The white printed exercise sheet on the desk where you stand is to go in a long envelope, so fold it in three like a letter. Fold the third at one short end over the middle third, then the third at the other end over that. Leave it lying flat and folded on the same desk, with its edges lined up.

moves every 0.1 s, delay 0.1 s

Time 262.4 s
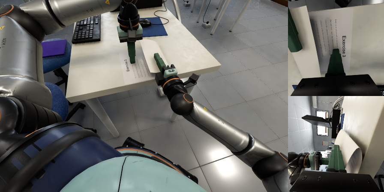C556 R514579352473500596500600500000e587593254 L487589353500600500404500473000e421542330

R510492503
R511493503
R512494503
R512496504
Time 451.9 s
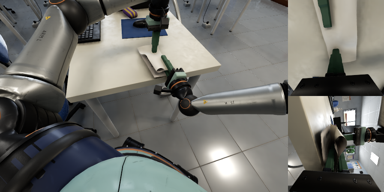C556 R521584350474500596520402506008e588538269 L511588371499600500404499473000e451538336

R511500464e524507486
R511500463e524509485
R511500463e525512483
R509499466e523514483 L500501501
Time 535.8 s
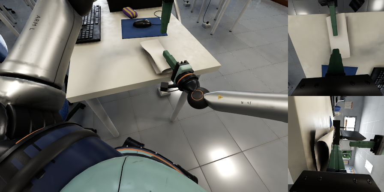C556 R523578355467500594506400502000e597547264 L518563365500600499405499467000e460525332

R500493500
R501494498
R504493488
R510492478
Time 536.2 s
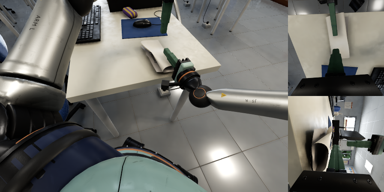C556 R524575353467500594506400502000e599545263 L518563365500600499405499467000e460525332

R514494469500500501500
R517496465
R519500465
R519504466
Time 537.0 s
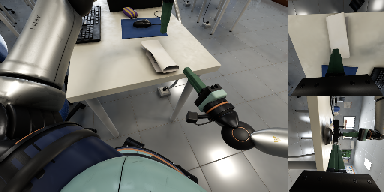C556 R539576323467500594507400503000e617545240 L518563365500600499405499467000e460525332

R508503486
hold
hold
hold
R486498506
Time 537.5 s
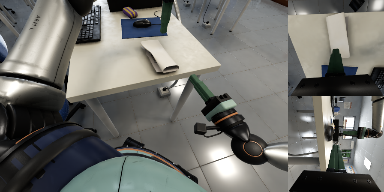C556 R541577320467500594507400502000e619545236 L518563365500600499405499467000e460525332

R471495512500499500500
R463494516
R462493520 L500500500
R468496529500499500500
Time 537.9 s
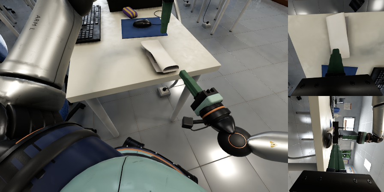C556 R529575325466500594507400502000e609545252 L518563365499600499405499467000e460525332

R477499538
R482500543500500500500
R483502543
R485507541
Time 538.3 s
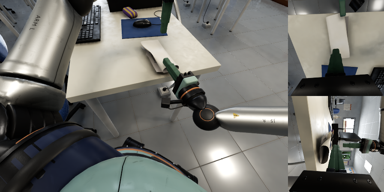C556 R518574342465500594507400502000e598546263 L518563365499600499405499467000e460525332

R487512536
R493517521
R499520506
R501520500
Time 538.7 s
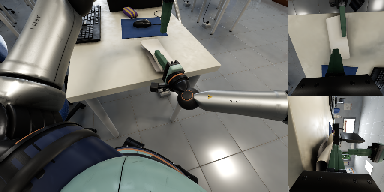C556 R514580355465500594507400502000e592552268 L518563365500600499405499467000e460525332

R500515500
R501508500
R501503500
hold
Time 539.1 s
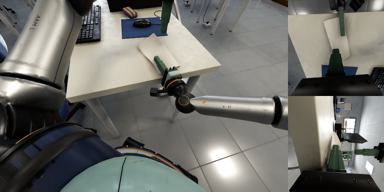C556 R514585354465500594507400502000e592555268 L518563365500600499405499467000e460525332

hold
L506502489
L513505478501499500500
L518507471
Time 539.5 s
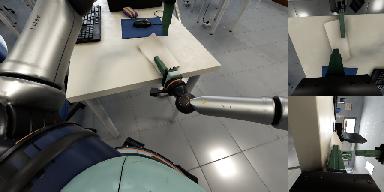C556 R514585354465500594507400502000e592555268 L521564360499600500406499467000e460525332

L520509469501499499500
L519515470
L515522476
L508528486
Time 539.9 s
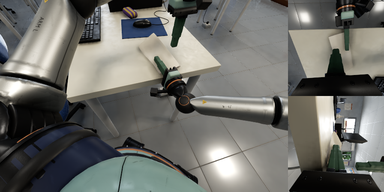C556 R514585354465500594507400502000e592555268 L529571348500600501406500466000e462528333

L502527495e496509503
L500516500
L500506500
L500501500
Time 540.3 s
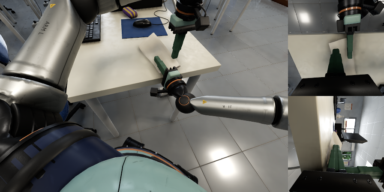C556 R514585354465500594507400502000e592555268 L530578347500600501406500466000e461530333

hold
hold
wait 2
L503502501500495499500
L505505501500490499500
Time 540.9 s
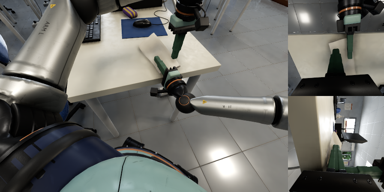C556 R514585354465500594507400502000e592555268 L530578347500600500407500463000e462530333

L506508501500489500500
L506510501500490500500
L504513501500493500500
L501515500
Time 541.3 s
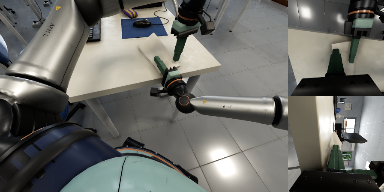C556 R514585354465500594507400502000e592555268 L532583347500600500413500450000e464532334

L501515500500499500500
L500512500
L500507500
hold
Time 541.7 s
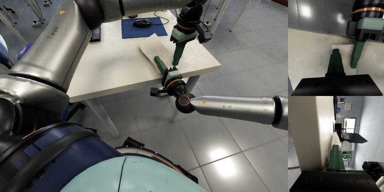C556 R514585354465500594507400502000e592555268 L532588347500600500414500449000e464534334

L500501500
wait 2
L500502500
hold
L500502500
L500502500
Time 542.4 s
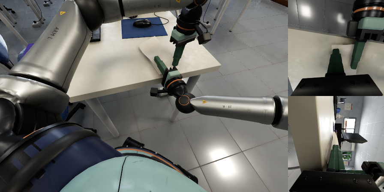C556 R514585354465500594507400502000e592555268 L532588347500600500414500449000e464535334

L500503500
hold
hold
L500502500
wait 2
R500497500 L500503500
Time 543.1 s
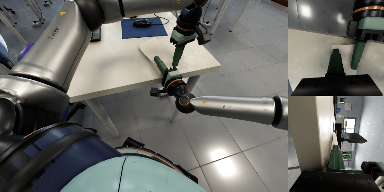C556 R514585355465500594507400502000e592555268 L533589348500600500414500449000e464535334

R500493500
R500491500
R500492500
R500492500
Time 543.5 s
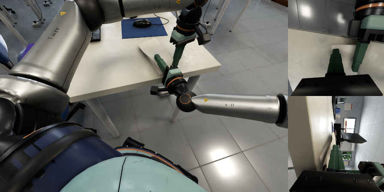C556 R514582354465500594507400502000e592552268 L533589348500600500414500449000e464535334

R500491501
R500492501
R500492500
R500492500e500489500
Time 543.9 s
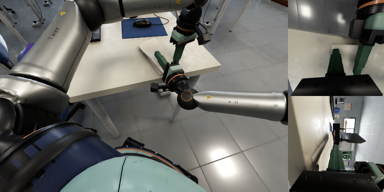C556 R514578354465500594507400502000e592549268 L533589348500600500414500449000e464535334

R501492500e501490499
R500492500
R501492498
R506493486500499500500
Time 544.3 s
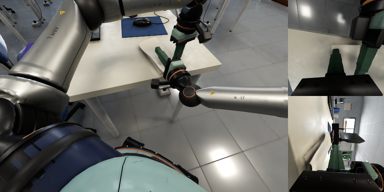C556 R514573354465500594507400502000e593545267 L533587348500600500414500449000e464534334

R513496472500498500500
R517497462500497500500
R519497458500497500500
R524499460500496500500
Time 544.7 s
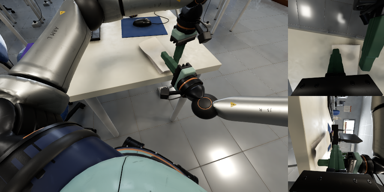C556 R521571338462500592507400503000e604542258 L533587348500600500414500449000e464534334

R529502464500496500500
R534506469500496500500 L500503500
R537509474500496500500
R536510478500496500500e524510451
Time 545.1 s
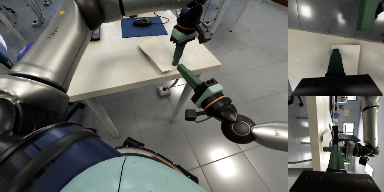C556 R535573324456500590506400503000e618544238 L533587348500600500414500449000e464534334

R531508482501497500500e518507457
R517505490500498500500e509506474
R506503497e503504490 L500504500
Re500501499
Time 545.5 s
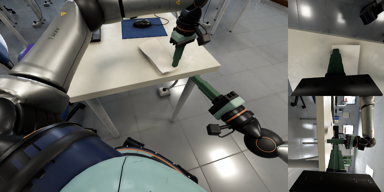C556 R544577319454500589506400504000e623548226 L533588348500600500414500449000e464535334

hold
L500503500
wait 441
L500499500
L500497500
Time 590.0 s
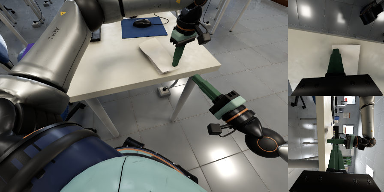C556 R544576319454500589506400504000e623548226 L533588348500600500414500449000e464535334

L500495500
L500494500
L500493500
L500493500
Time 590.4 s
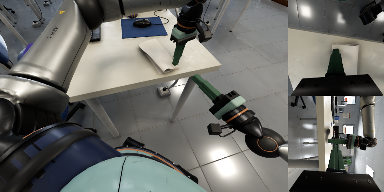C556 R544576319454500589506400504000e623547226 L532586347500600500414500449000e464534334

L500493500
L500494500
L500494500
L500494500
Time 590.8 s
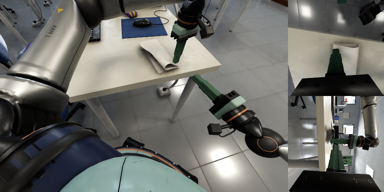C556 R544576319454500589506400504000e623547226 L532583347500600500414500449000e464532334

L500493500
L500494500
L500494500
L500493501
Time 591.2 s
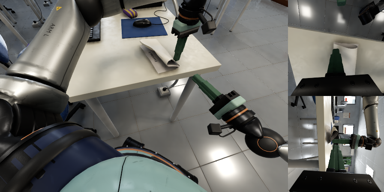C556 R544576319454500589506400504000e623547226 L532580347500600500414500449000e464531333

L496489508
L491485515
L489484518
L490484519
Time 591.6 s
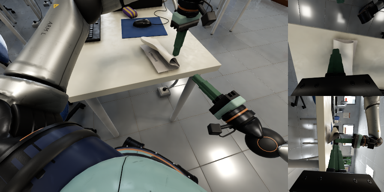C556 R544577319454500589506400504000e623547226 L530575352500600500414500449000e463529333

L489484519
L489484518
L489483518
L490484517
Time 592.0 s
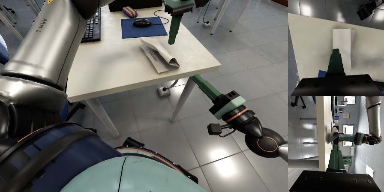C556 R544577319454500589506400504000e623547226 L525568360500600500414500449000e463526332

L494491510
hold
L500500501
hold
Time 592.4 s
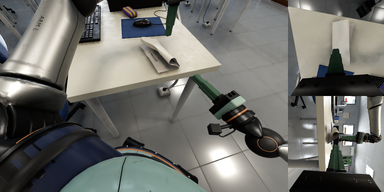C556 R544577319454500589506400504000e623547226 L523565364500600500414500449000e463525332

L500500500500499500500
hold
hold
R494489510 L496500510502501500500
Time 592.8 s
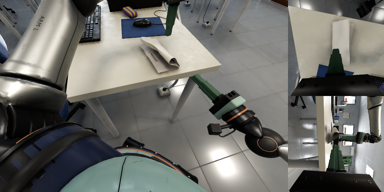C556 R544577319454500589506400504000e623547226 L523565364500600500414500449000e463525332

R488479521 L491499522503502500500
R483476529500499500500 L488499529504502499500
R481477533 L487499532505503499500
R478486537 L487499530505503499500
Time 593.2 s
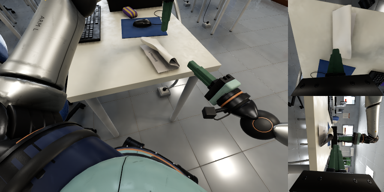C556 R537567331453500588507400503000e618540238 L518564375502600506412504452000e462525332

R476496539 L489499525504502499500
R475500540 L494499514
R475503539 L498500504
R475507536
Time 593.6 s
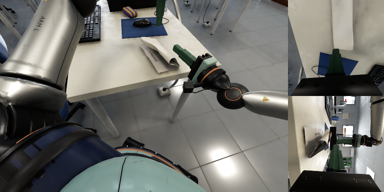C556 R526566349453500588507400503000e606540255 L515564382503600509412507454000e462526332

R476514530
R480524515
R486531501
R491530495e493519507
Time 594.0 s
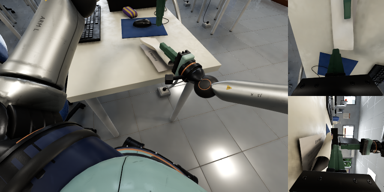C556 R517575356453500588507400503000e598547264 L515564382503600510412507454000e462526332

R493525496
R495520497
R497515498
R498509498
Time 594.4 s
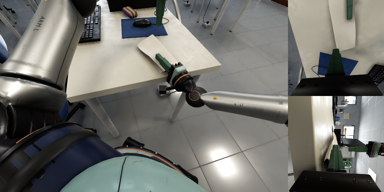C556 R515584355453500588507400503000e596554265 L515564382503600510412507454000e462526332

hold
hold
hold
R500501500
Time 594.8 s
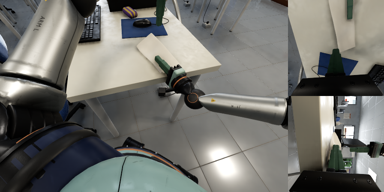C556 R515585355453500588506400503000e596554265 L515564382503600510412507454000e462526332

R500502500
R500504500
R500505500
R500505501
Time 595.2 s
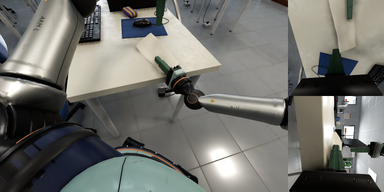C556 R515586355453500588506400503000e595555265 L515564382503600510412507454000e462526332

R500506501
hold
R500506500
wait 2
R500503500 L501493486498500501500
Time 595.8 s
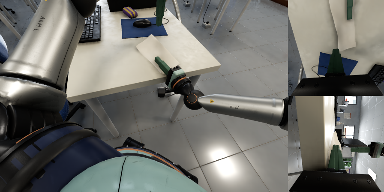C556 R515586355453500588506400503000e595555266 L515564382503599510412507454000e462526332

R500500500 L501486471495500502500
R500496500 L500483466494500502500e494488496
R500493500 L500484468494499501500e494485495
R500491500 L500490479496499501500e497489496
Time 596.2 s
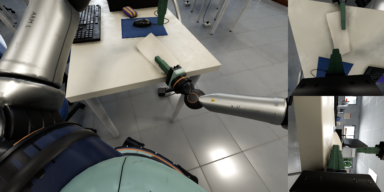C556 R515584355453500588506400504000e596553265 L515557368500600502412501453000e459521330

R500492500
R500493500
R500492500
R500492500
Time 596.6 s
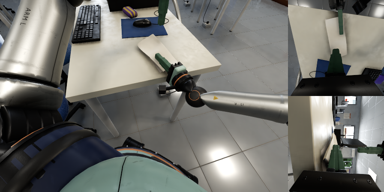C556 R515581355453500588506400503000e596551265 L515556366500600501412500453000e459520330

R500493500
R500492500
R500492500
R500493500
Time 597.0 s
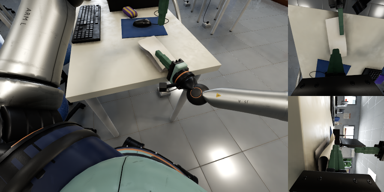C556 R515577355453500588506400503000e596548265 L515556366500600501412500453000e459520330

R500492500
R500492500
R500493500
R501493501
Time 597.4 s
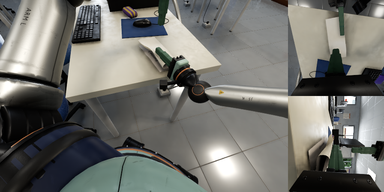C556 R514574355453500588507400503000e596546265 L515556366500600501412500453000e459520330

R502492499
R511493490
R522494481
R529495475
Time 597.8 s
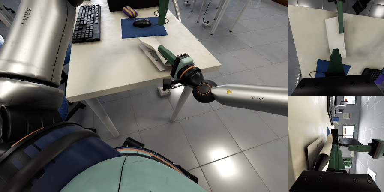C556 R520571350453500588507400504000e602543260 L515556366500600500412500453000e459520330

R531497472
R533502471500499500500
R534507472
R534512473
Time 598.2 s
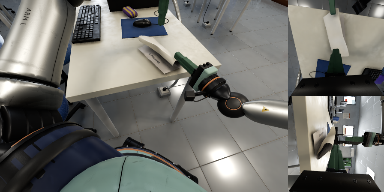C556 R534571338452500588507400504000e614544245 L515556366500600500412500453000e459520330

R533514473
R530513476e517513462
R525511481e513509468
R514507489
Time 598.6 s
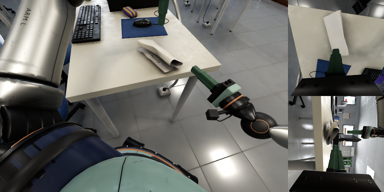C556 R547577327452500588507400504000e622549228 L515556367500600501412500453000e459520330

hold
hold
hold
hold
